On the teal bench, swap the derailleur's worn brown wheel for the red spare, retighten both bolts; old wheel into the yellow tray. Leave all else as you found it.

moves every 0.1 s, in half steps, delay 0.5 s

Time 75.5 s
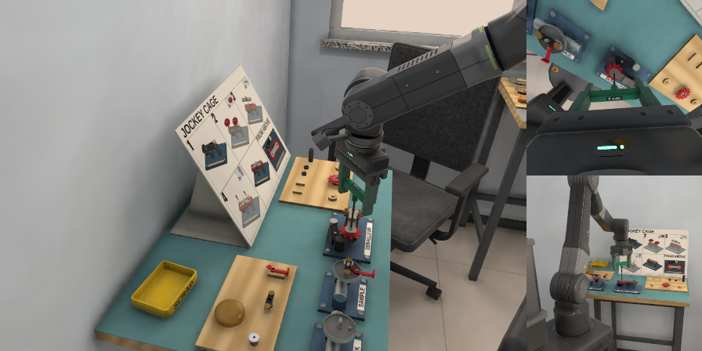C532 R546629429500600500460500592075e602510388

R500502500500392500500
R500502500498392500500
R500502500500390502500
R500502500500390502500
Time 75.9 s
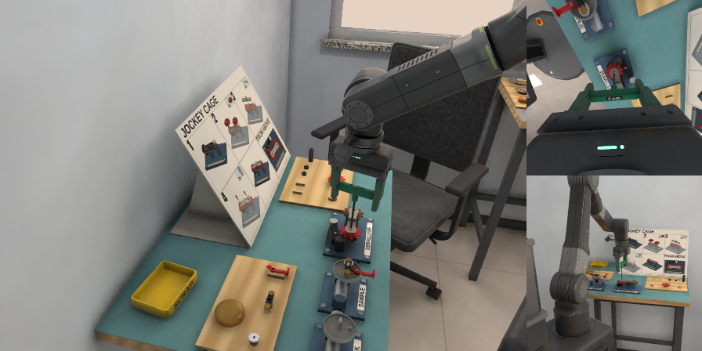C532 R546629429500600500409500541075e602510388

R500502500500392502500
R500502500500392500500
R500502500500392502500
R500502500500392502500
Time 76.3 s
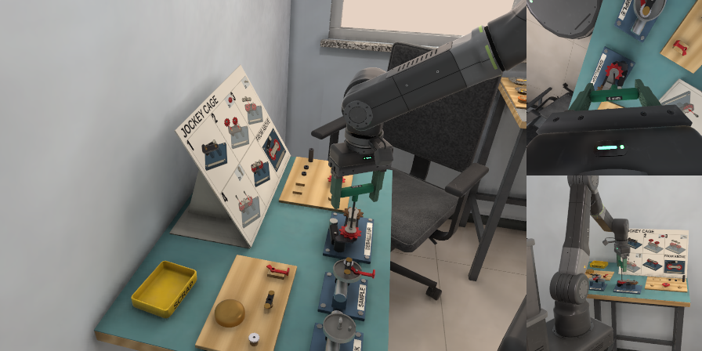C532 R546629429501600500408501462075e602510388

R500502498500392502500
R500502498500390502500
R500502498500390502500
R500502498500392502500
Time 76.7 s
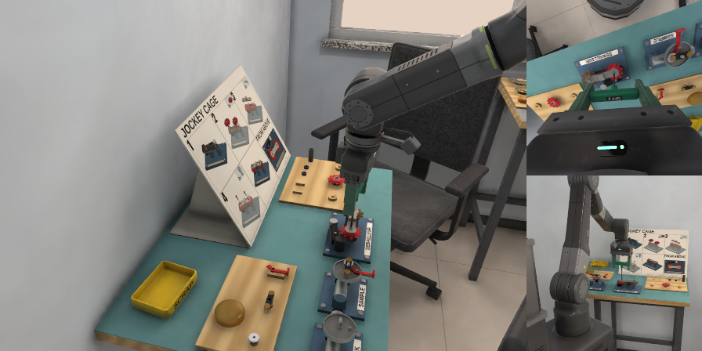C532 R546629429500600500465500406075e602510389

R500502498500392502500
R500502498498392500500
R500502498498392500500
R500502498498390502500
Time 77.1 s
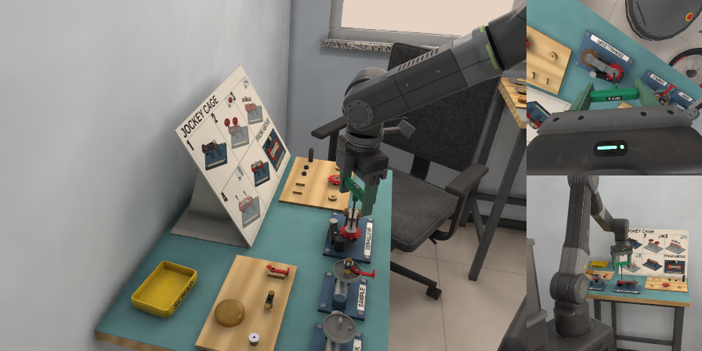C532 R546629429500600500545500411075e602510388

R500502498498390502500
R500502498498392502500
R500502498498392502500
R500502498500398502500
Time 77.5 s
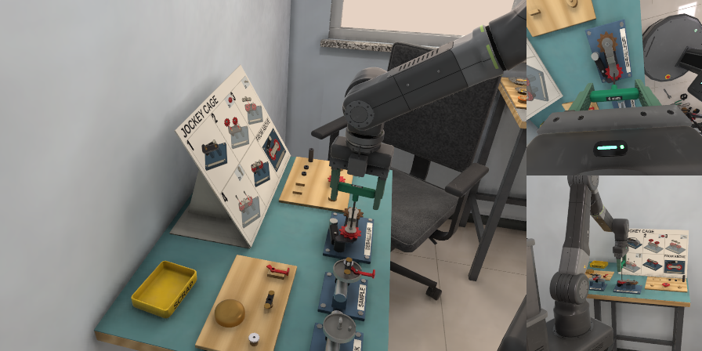C532 R546629429500600500596500471075e602510388

R500496498500436502500
R500490498500486500500
R500490498498542500500
R502494498500584502500
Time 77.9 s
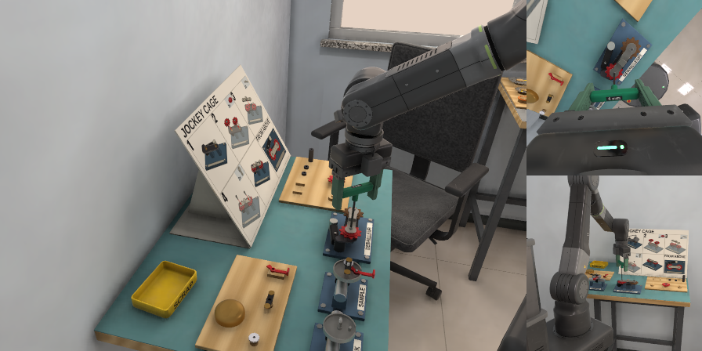C532 R546629429501600500586499551075e602510389

R502498500500604500500
R502498498500606500500
R502500498500606500500
R502500500500606500500
